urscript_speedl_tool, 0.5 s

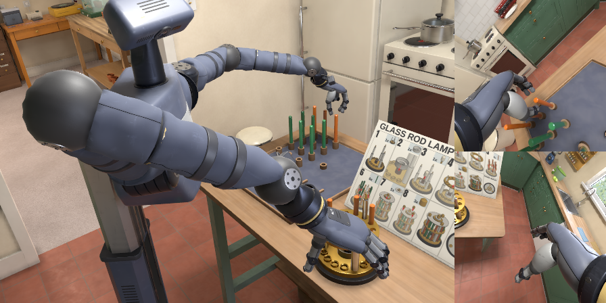R 142 552 541, 0 100 0, 100 0 -3, 96, tips 15 -12 123, 21 106 124, 4 106 125, -13 107 122, -28 104 102. L 349 717 1510, -1 100 0, -92 -1 -39, 31, tips 15 -24 125, 23 -70 126, 6 -70 125, -10 -40 66, -21 -39 59. Base. Camera 892, -5 49 87, 99 11 0

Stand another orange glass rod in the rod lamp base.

speedl(in_tool([0.000, 0.000, 0.000, 0.00, 0.00, 0.00]), a=5) # right
rq_move(0) # right
set_thumb([0.000, 0.000, 0.000]) # right
set_index([0.000, 0.000, 0.000]) # right
set_middle([0.000, 0.000, 0.000]) # right
set_ring([0.000, 0.000, 0.000]) # right
set_little([0.000, 0.000, 0.000]) # right
speedl(in_tool([-0.001, 0.000, 0.033, 0.00, 0.00, 0.00]), a=5) # left
rq_move(173) # left
set_thumb([0.000, 0.000, 0.000]) # left
set_index([0.000, 0.000, 0.000]) # left
set_middle([0.000, 0.000, 0.000]) # left
set_ring([0.000, 0.000, 0.000]) # left
set_little([0.000, 0.000, 0.000]) # left
set_base([0.000, 0.000, 0.000])
